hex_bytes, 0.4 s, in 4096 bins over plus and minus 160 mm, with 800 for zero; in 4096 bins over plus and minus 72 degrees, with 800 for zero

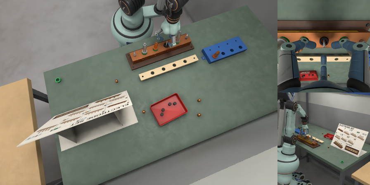R 148 666 524, 0 100 0, 99 0 -16, 44, tips 0 -30 132, 26 15 132, -26 15 133. Base. Camera 760, -2 95 30, 100 2 0

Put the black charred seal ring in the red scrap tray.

7F17FE99A800800800B0C800800800800800800800800800800800800
